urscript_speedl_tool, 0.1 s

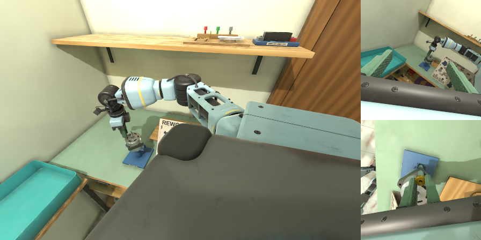R -276 457 464, 0 100 0, -21 0 98, 18. L -372 162 -278, -17 7 98, 96 -21 18, 110. Base. Head -61 39. Camera 632, 0 63 78, 100 0 0

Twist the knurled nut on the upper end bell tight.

speedl(in_tool([0.002, -0.005, 0.005, 0.00, -0.03, 2.21]), a=5) # right
rq_move(234) # right
speedl(in_tool([0.000, 0.000, 0.000, 0.00, 0.00, 0.00]), a=5) # left
rq_move(0) # left
set_base([0.000, 0.000, 0.00])
set_head([0.00, 0.00])
